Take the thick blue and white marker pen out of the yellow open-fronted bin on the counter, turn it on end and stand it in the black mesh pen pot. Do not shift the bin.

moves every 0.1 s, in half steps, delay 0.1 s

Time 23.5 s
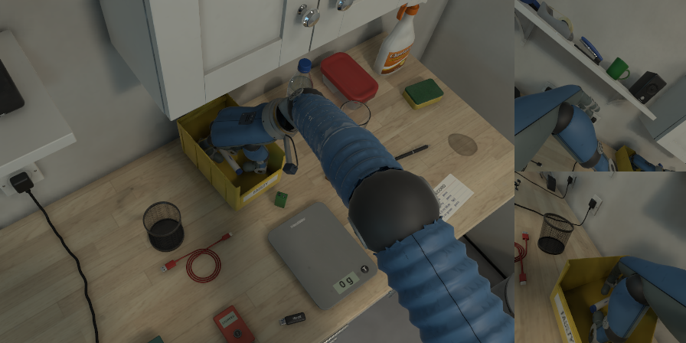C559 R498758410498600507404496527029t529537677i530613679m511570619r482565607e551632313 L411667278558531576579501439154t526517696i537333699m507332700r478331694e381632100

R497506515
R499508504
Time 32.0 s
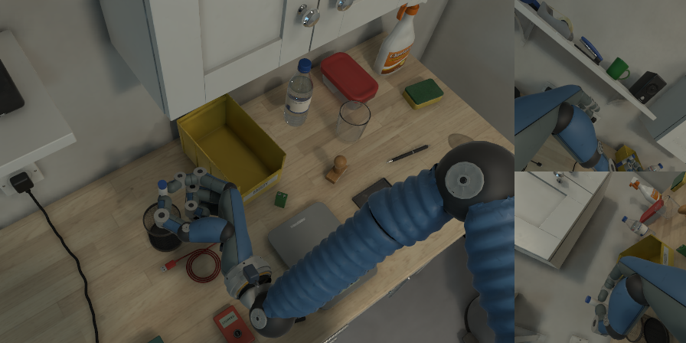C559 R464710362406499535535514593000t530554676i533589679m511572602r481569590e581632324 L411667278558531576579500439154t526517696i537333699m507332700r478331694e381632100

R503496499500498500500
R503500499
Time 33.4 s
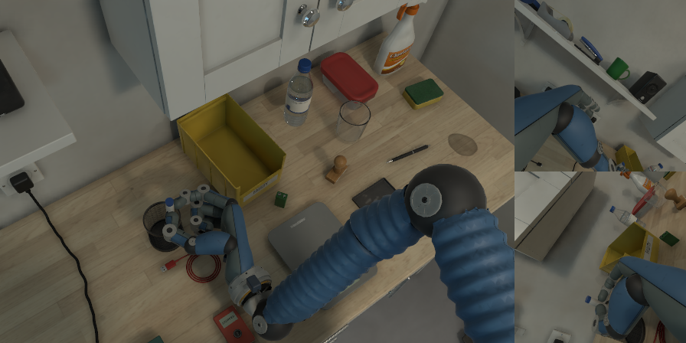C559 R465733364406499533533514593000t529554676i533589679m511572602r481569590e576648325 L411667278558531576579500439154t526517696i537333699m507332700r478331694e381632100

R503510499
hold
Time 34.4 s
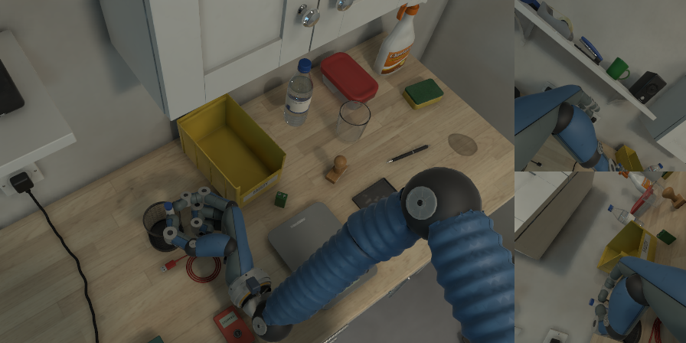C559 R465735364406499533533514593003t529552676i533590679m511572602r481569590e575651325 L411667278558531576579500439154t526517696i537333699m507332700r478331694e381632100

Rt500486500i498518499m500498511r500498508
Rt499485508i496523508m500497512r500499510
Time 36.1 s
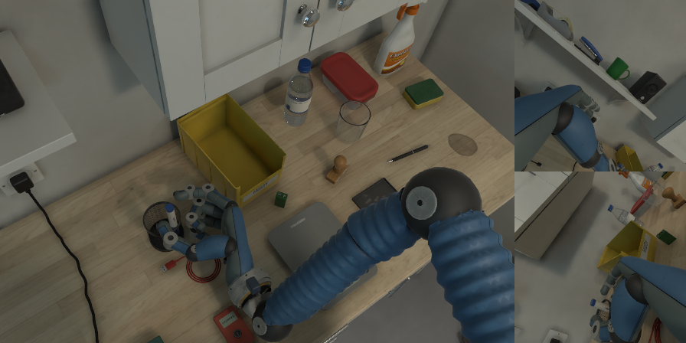C559 R465735364406499533533514593036t528532687i528618689m511570619r482564606e575650325 L411667278558531575579500439154t526517696i537333699m507332700r478331694e381632100

R555450455e525460503
R569434446e541448504
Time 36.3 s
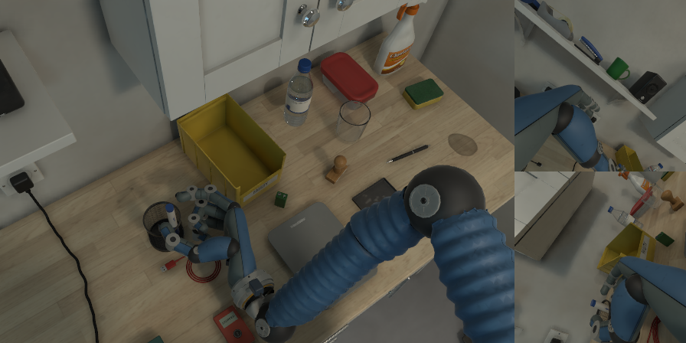C559 R468733362406499533533514593036t528532687i528618689m511570619r482564606e577649326 L411667278558531575579500439154t526517696i537333699m507332700r478331694e381632100

R577420437501500503500e551444504
R581414435e555444501
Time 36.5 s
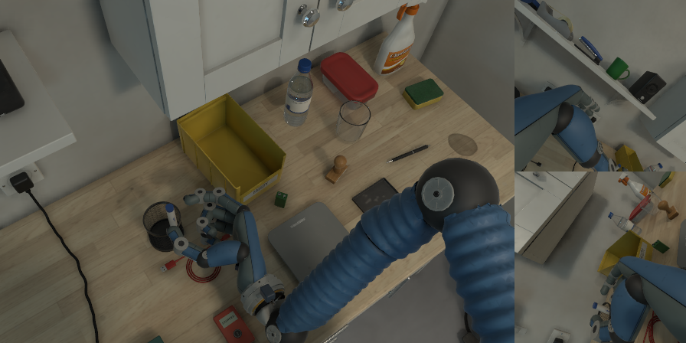C559 R473728357406500534533514593036t528532687i528618689m511570619r482564606e580644326 L411666278558531575579501439154t526517696i537333699m507332700r478331694e381632100

R576418438e552448499
R565430448e543456498
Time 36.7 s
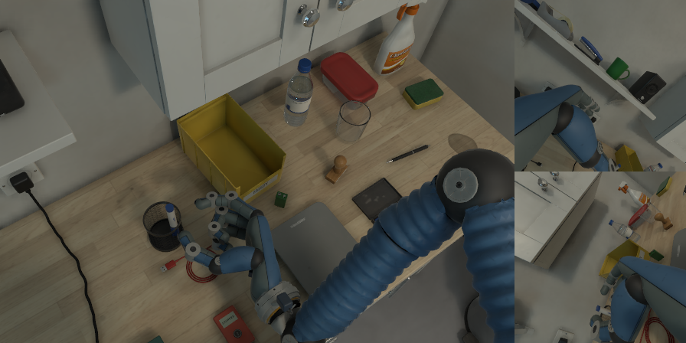C559 R480721351406501534534515593036t528532687i528618689m511570619r482564606e586638326 L411666278558531575579501439154t526517696i537333699m507332700r478331694e381632100

R541454465e527478499
R521476483e512496501
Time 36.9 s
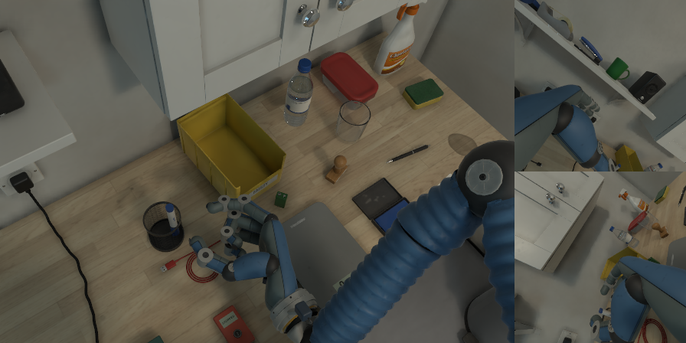C559 R486715346406501534534515593036t528532687i528618689m511570619r482564606e590633326 L411666278558531575579501439154t526517696i537333699m507332700r478331694e381632100

Re499506502
hold
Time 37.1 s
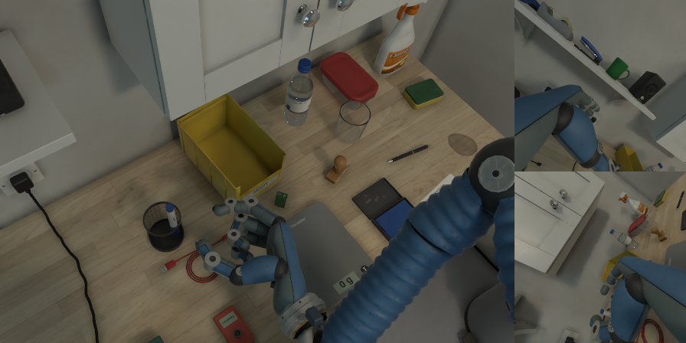C559 R488713344406500534534515593036t528532687i528618689m511570619r482564606e592631326 L411666278558531575579501439154t526517696i537333699m507332700r478331694e381632101

hold
hold
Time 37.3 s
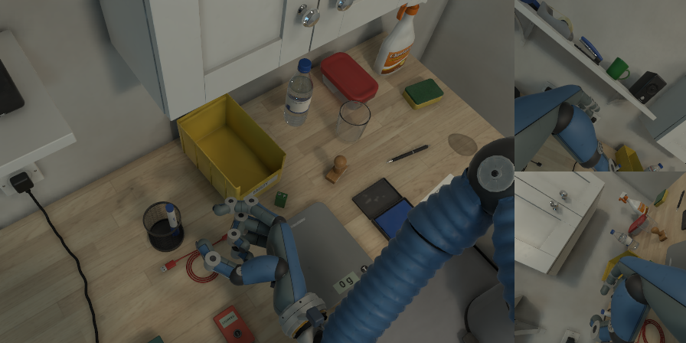C559 R488712344406499534533515593036t528532687i528618689m511570619r482564606e592632326 L411667278558531575579500439154t526517696i537333699m507332700r478331694e381632101

hold
hold
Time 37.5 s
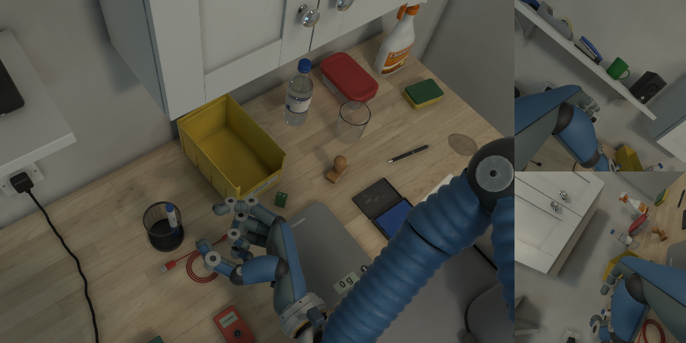C559 R488712344406499534533515593036t528532687i528618689m511570619r482564606e592632326 L411667278558531575579500439154t526517696i537333699m507332700r478331694e381632101

hold
hold
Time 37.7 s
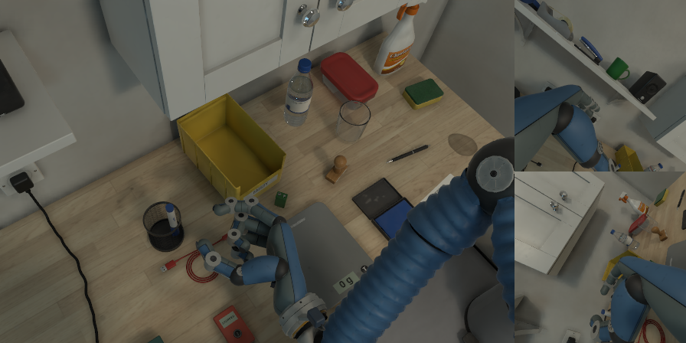C559 R488712344406499534533515593036t528532687i528618689m511570619r482564606e592632326 L411666278558531576579501439154t526517696i537333699m507332700r478331694e381632101

hold
hold
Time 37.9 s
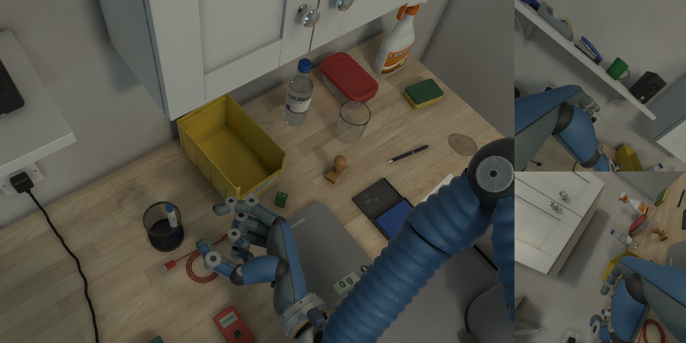C559 R488712344406499534533515593036t528532687i528618689m511570619r482564606e592632326 L411667278558531576579500439154t526517696i537333699m507332700r478331694e381632101

hold
hold
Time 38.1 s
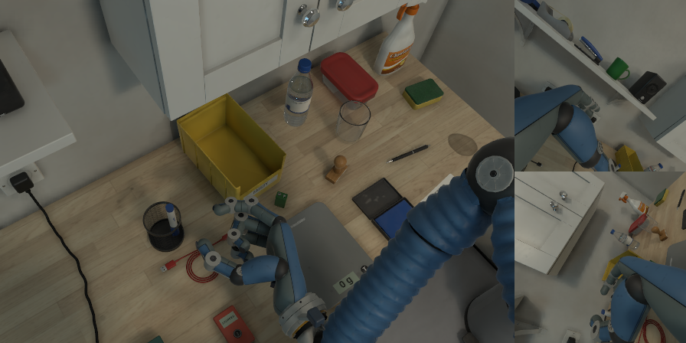C559 R488712344406499534533515593036t528532687i528618689m511570619r482564606e592632326 L411667278558531575579500439154t526517696i537333699m507332700r478331694e381632101

hold
hold
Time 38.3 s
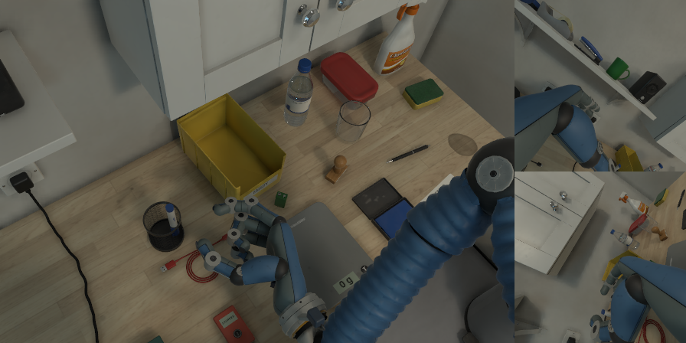C559 R488712344406499534533515593036t528532687i528618689m511570619r482564606e592632326 L411667278558531575579500439154t526517696i537333699m507332700r478331694e381632101

done
